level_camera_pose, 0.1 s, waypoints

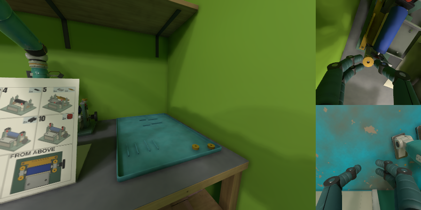R 99 700 -466, 0 100 0, -41 0 91, 33, tips 0 -26 146, 12 24 147, -12 24 147. L -557 72 518, 0 100 -1, 69 0 -73, 23, tips 0 21 146, 12 -21 147, -12 -18 146. Base. Head 46 11. Camera 1046, 0 19 98, 100 0 0
R525675134500600500459500591033t500500500i500500500m500500500 L361518379500600499569500427023t500500500i500500500m500500500 B500500500 E500500

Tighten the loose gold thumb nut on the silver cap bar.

L361518379500600499569499428034t500506499i500495499m500494500 E500495
